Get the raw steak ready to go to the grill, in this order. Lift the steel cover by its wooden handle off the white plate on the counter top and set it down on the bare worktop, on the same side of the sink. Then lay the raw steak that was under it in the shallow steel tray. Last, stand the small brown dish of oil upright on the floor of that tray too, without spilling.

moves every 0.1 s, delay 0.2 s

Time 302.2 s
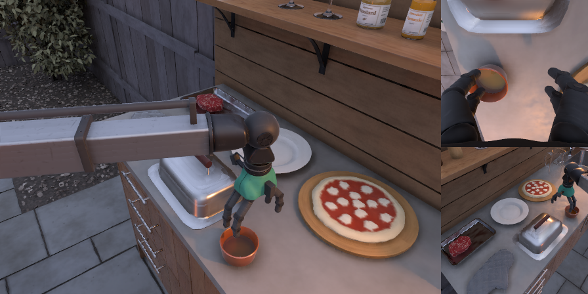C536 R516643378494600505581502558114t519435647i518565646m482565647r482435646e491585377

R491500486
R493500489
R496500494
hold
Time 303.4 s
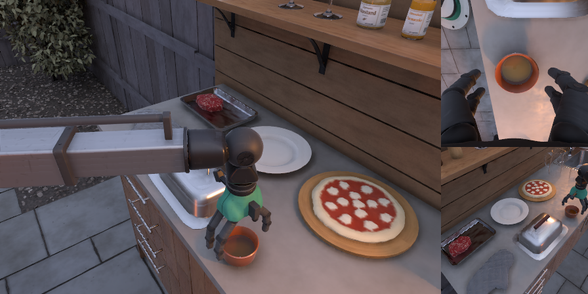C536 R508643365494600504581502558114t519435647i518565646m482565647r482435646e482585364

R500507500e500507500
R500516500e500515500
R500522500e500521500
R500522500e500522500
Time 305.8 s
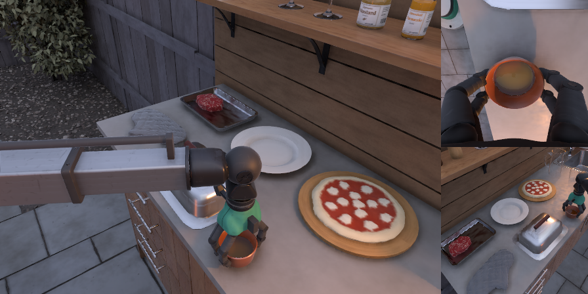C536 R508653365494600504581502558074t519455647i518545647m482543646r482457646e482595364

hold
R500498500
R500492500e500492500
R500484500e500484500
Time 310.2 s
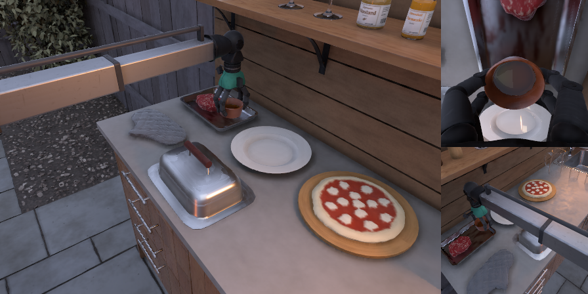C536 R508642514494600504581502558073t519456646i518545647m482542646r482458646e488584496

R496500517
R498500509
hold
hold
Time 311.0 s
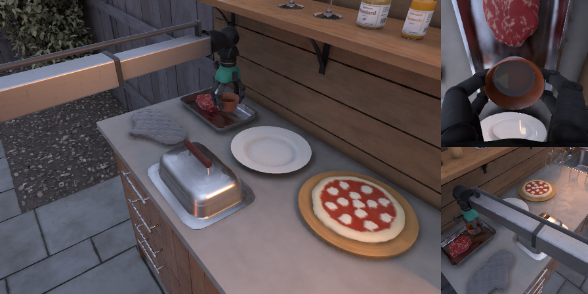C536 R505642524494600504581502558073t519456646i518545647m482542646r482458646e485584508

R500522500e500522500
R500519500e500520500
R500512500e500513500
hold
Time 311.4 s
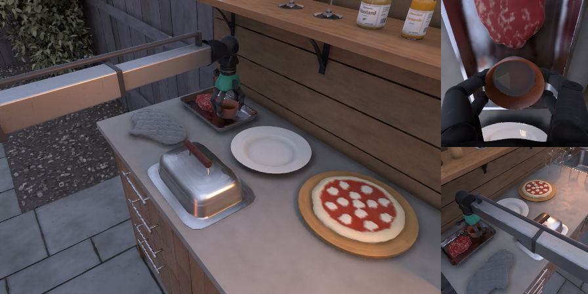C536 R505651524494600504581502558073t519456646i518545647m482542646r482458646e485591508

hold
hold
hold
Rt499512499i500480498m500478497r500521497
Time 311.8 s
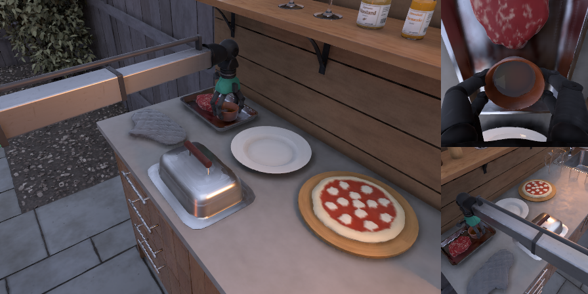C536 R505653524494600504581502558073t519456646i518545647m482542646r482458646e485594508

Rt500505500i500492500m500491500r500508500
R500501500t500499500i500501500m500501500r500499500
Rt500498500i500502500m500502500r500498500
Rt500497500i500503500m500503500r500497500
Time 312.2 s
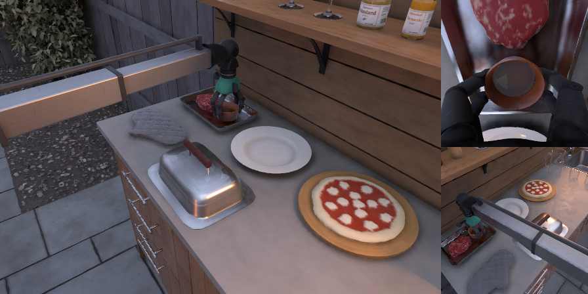C536 R505653524494600504581502558073t519456646i518545647m482543647r482458647e485594508

Rt500496500i500504500m500503500r500496500
Rt500489500i500511500m500512500r500487500
Rt499485500i500513500m500515500r500484500
Rt499489500i500509500
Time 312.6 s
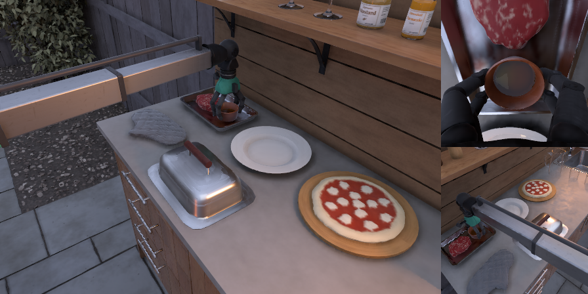C536 R505653524494600504581502558082t519451647i518550647m482546647r482454647e485595508

Rt499496500
hold
hold
hold
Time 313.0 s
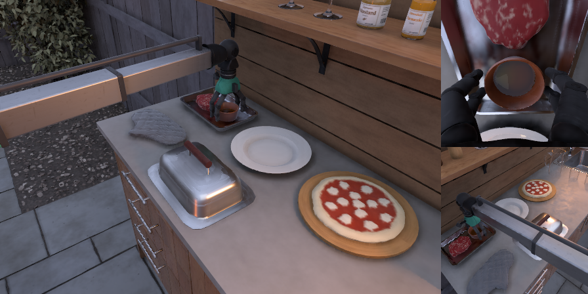C536 R505653524494600504581502558105t518439647i518560647m482560647r482439647e485595508

hold
hold
hold
R500498500
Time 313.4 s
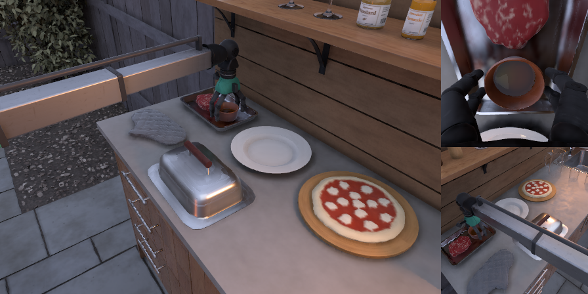C536 R505653524494600504581502558105t518439647i518560647m482560647r482439647e485595508

R500491500e500491500
R500483500e500483500
R500477500e500479500
R500477500e500478500
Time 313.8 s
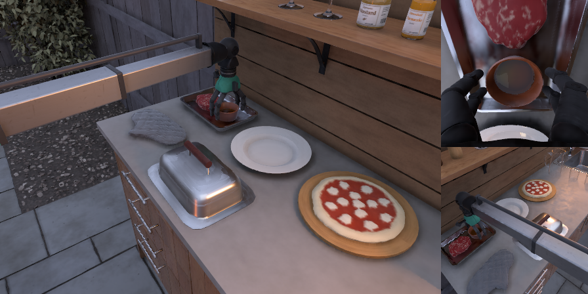C536 R505650524494600504581502558105t518439647i518560647m482560647r482439647e485593508

R500481500e500481500
R500489500e500489500
R500497500
hold
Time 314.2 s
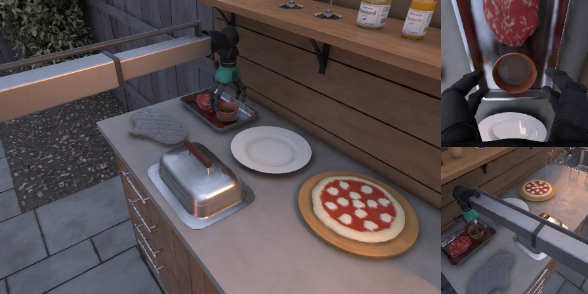C536 R505641524494600504581502558105t518439647i518560647m482560647r482439647e485584508

hold
hold
R498500498
R492500493
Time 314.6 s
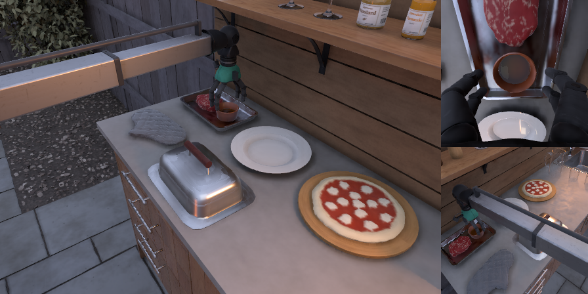C536 R505641524494600504581502558105t518439647i518560647m482560647r482439647e485583508

R484500486
R474500478
R468500472
R465500470
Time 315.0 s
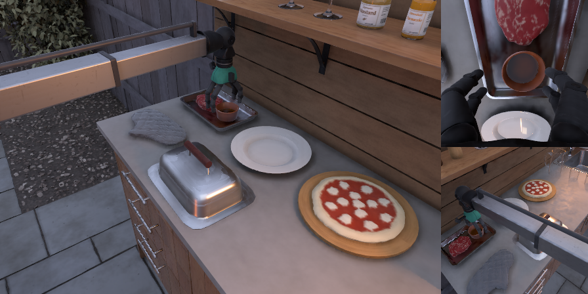C536 R502641521494600504581502558105t518439647i518560647m482560647r482439647e482583505

R465500470
R466500471
R467500471
R469500473
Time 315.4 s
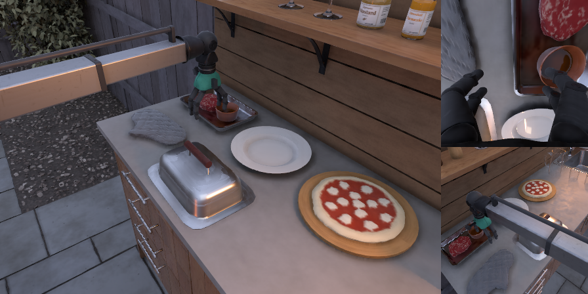C536 R485641506494600505581502558105t518439647i518560647m482560647r482439647e467583492

R472500476
R479500482
R486500488
R493500494
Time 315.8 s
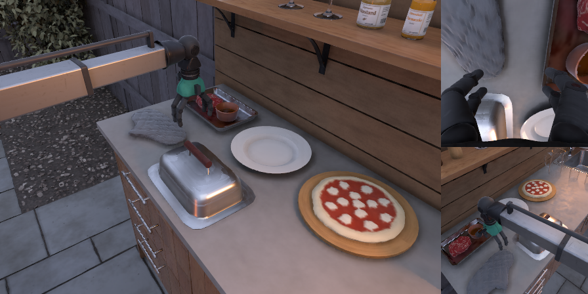C536 R472641495494600505581502558105t518439647i518560647m482560647r482439647e453583480

hold
hold
hold
hold
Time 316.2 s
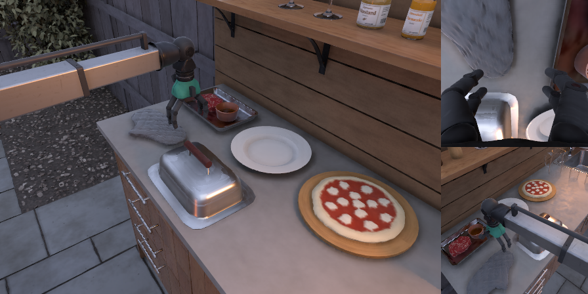C536 R470641493494600504581502558105t518439647i518560647m482560647r482439647e449583476

hold
hold
hold
hold
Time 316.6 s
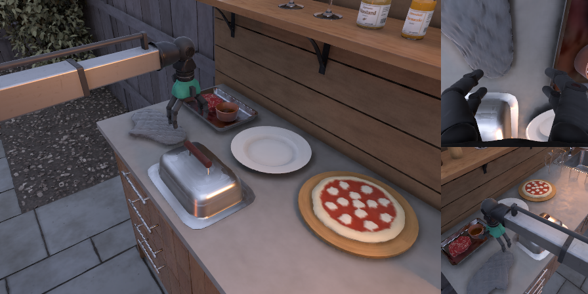C536 R470641493494600504581502558105t518439647i518560647m482560647r482439647e449583477

hold
hold
hold
hold
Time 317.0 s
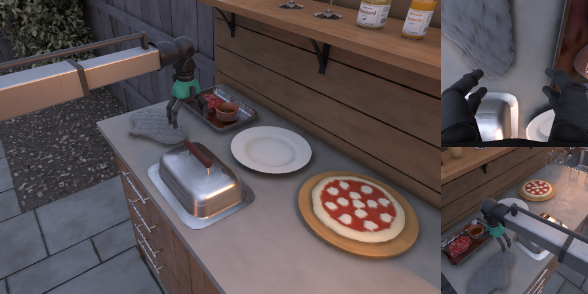C536 R470641493494600504581502558105t518439647i518560647m482560647r482439647e449583477

hold
hold
hold
hold
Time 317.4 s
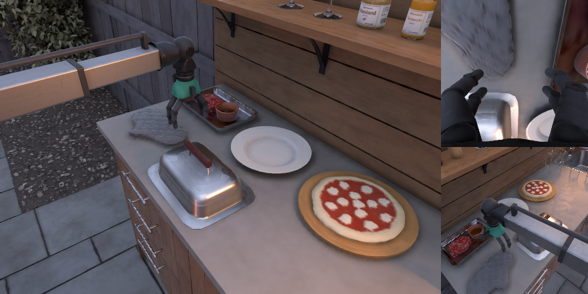C536 R470641493494600504581502558105t518439647i518560647m482560647r482439647e449583477

done
